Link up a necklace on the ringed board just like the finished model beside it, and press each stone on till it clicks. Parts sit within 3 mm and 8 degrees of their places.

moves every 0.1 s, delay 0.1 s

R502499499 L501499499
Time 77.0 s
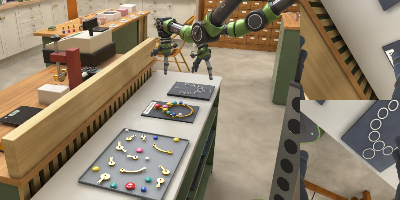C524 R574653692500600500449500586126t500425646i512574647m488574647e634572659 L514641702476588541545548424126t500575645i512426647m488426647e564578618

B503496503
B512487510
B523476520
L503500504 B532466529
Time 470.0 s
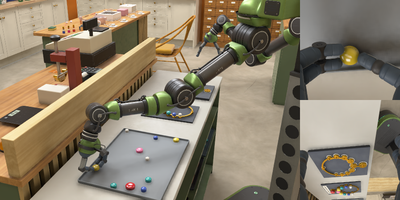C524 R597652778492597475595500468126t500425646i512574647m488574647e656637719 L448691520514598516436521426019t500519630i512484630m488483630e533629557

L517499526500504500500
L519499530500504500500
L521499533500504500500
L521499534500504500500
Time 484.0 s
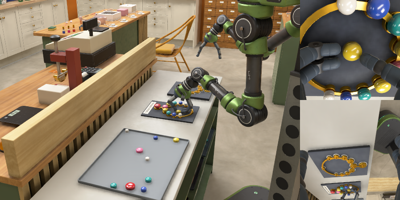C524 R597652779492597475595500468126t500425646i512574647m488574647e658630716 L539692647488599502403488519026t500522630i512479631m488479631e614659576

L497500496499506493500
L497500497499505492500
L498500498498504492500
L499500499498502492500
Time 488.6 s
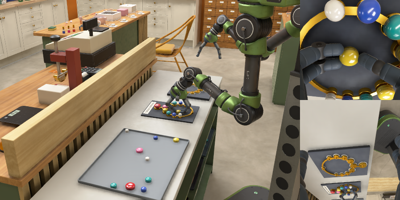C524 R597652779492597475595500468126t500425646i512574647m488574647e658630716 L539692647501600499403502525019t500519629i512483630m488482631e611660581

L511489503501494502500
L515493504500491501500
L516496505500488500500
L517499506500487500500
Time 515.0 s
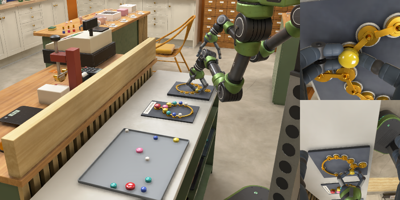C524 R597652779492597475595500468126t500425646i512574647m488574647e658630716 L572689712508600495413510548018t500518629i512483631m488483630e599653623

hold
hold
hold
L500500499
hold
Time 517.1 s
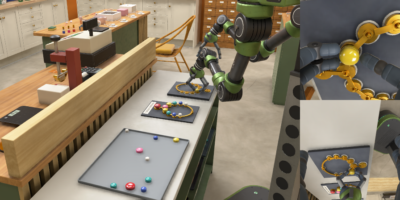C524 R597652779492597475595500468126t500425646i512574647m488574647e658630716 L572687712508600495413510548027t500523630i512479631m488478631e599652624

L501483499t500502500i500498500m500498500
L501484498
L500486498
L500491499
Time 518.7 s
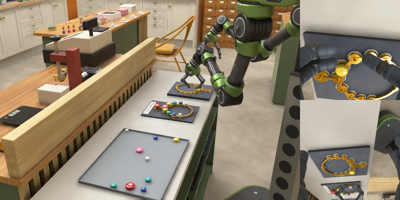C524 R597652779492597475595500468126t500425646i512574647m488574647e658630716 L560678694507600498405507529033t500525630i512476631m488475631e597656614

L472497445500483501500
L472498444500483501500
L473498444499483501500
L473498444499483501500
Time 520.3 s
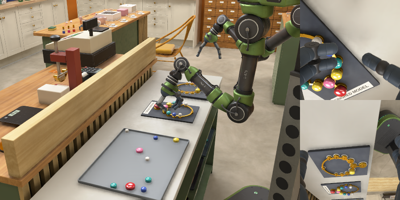C524 R597652779492597475595500468126t500425646i512574647m488574647e658630716 L523677617504600503414505450033t500525630i512476631m488475631e604660588

L473499445499483501500
L473500446499483501500
L473500446499484501500
L472502446498484501500
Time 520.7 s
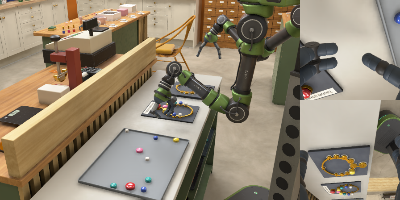C524 R597652778492597475595500468126t500425646i512574647m488574647e658630716 L514677598503600503426504433033t500525630i512476631m488475631e600660589

L472503446498484501500
L472504446499484501500
L473504445499485501500
L472506445499485501500
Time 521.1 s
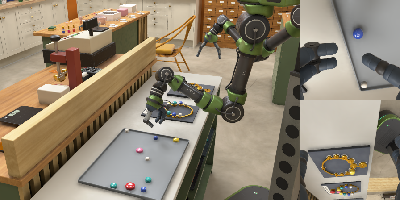C524 R597652778492597475595500468126t500425646i512574647m488574647e658630716 L503679577502600503441503419033t500525630i512476631m488475631e592659588

L471508446499486501500
L472511449499487501500
L474512453499489501500
L478512460499490500500
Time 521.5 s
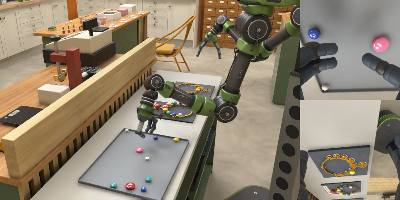C524 R597652778492597475595500468126t500425646i512574647m488574647e658630716 L494682562501600503453503412033t500525630i512476631m488475631e582657584

L483509467499492500500
L489506478
L495503487500497501500
L499500495500499501500
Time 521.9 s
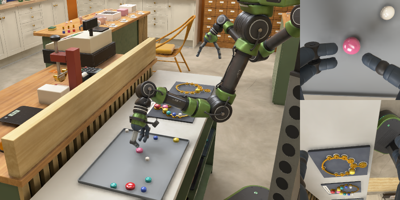C524 R597652778492597475595500468126t500425646i512574647m488574647e658630716 L489685553501600503460503408033t500525630i512476631m488475631e577655582

hold
L501499500
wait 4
L502499501
hold
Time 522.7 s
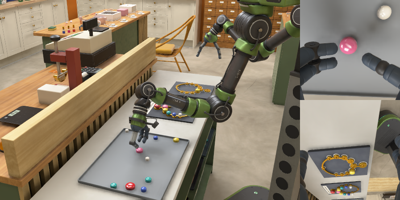C524 R597652778492597475595500468126t500425646i512574647m488574647e658630716 L489685552501600503460503408033t500525630i512476631m488475631e577655582

hold
hold
hold
L501501500
L501503501
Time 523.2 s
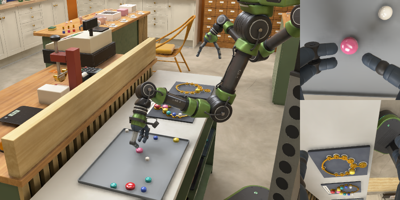C524 R597652778492597475595500468126t500425646i512574647m488574647e658630716 L489685553501600503460503408033t500525630i512476631m488475631e577656582

L501505501
L501506500
L501507500
L501507499
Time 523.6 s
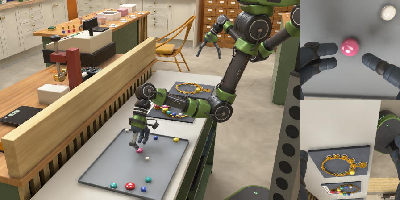C524 R597652778492597475595500468126t500425646i512574647m488574647e658630716 L489688553501600502460503408033t500525630i512476631m488475631e578656582

L501506500
L501506500
L501506500
L501506499
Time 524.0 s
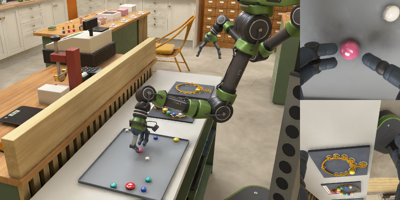C524 R597652778492597475595500468126t500425646i512574647m488574647e658630716 L489690553501600503460503408033t500525630i512476631m488475631e578656582

L501506499
L501506499
L501506500
L501505500
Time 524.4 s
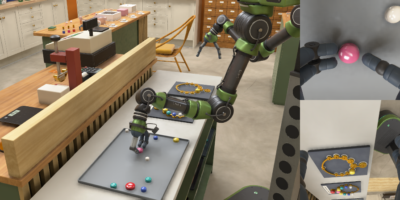C524 R597652778492597475595500468126t500425646i512574647m488574647e658630716 L489692553501600503460503408033t500525630i512476631m488475631e579656582

L501503500
L501502500
L501501500
hold
L501502500
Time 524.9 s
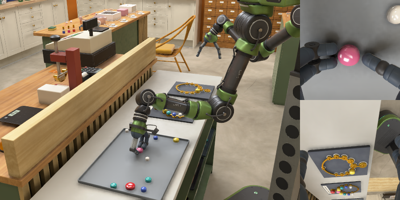C524 R597652778492597475595500468126t500425646i512574647m488574647e658630716 L489694553500600502460502408033t500525629i512476631m488475631e579656582

Lt500501500
L501499500
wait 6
L501500500
Lt500497500i500504500m500504500
Lt500495500i500505500m500505500
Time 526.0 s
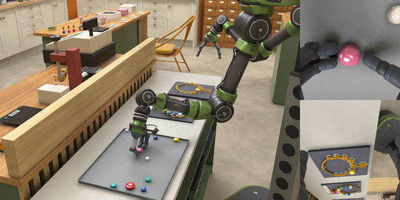C524 R597652778492597475595500468126t500425646i512574647m488574647e658630716 L489694553500600502460502408031t500525629i512477631m488477631e579656582

Li500505500m500505500
Lt500495501i500505500m500505500
Lt500500501i500505500m500505500
Lt500499499i500501499m500501499
L501501499t500498498i500501498
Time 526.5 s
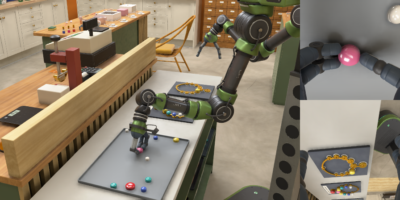C524 R597652778492597475595500468126t500425646i512574647m488574647e658630716 L489693553500600502460502408024t500522630i512481632m488481631e579656582

L501501499
Li500501499m500501499
Lt500498500
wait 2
L501501500t500497499i500503499m500503499
L501502500
L501503500
hold
L501503500
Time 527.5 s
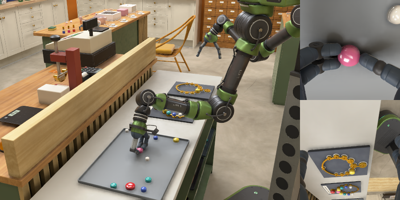C524 R597652778492597475595500468126t500425646i512574647m488574647e658630716 L489694553500600502460502408023t500520628i512481630m488480630e579656582

L501504500
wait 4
L502501500
L502498500
L501497500
L501497502
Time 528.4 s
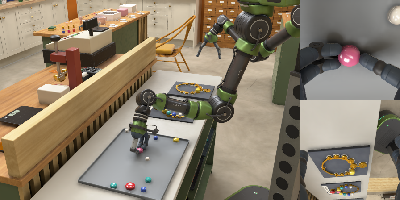C524 R597652778492597475595500468126t500425646i512574647m488574647e658630716 L489694553501600502460502408023t500521629i512481630m488480630e579656582

L503497510500499500500
L506497519500498500500
L508498529500498500500
L509499534500497500500
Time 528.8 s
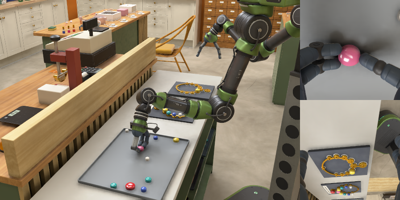C524 R597652778492597475595500468126t500425646i512574647m488574647e658630716 L491693558501600502462502408023t500521629i512481630m488480630e581657584

L509499537500497500500
L509499537500497500500
L510497537501497500500
L511495536501497500500
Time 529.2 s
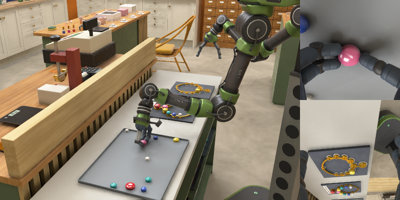C524 R597652778492597475595500468126t500425646i512574647m488574647e658630716 L493693571500600502465502406023t500521629i512481630m488481630e583657587

L511494536
L511495536500498500500
L510497533
L509499529
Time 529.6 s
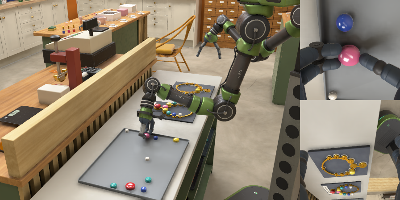C524 R597652778492597475595500468126t500425646i512574647m488574647e658630716 L497691584500600502468502405023t500521629i512481630m488481630e586658589

L507499521
L505499513501499500500
L502499506
L501499502
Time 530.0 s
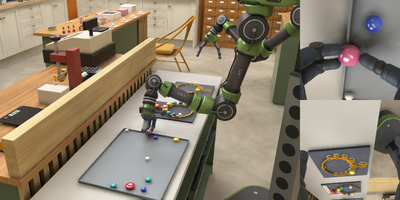C524 R597652778492597475595500468126t500425646i512574647m488574647e658630716 L499691590500600502468502405023t500521629i512481630m488481630e586658590

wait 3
L501499500
L501499501
L501500501
L501500501
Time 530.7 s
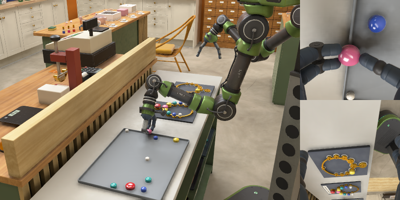C524 R597652778492597475595500468126t500425646i512574647m488574647e658630716 L499691590500600503469503405023t500521629i512481630m488481630e586658591

L501501500
hold
hold
L501499500
Li500502500
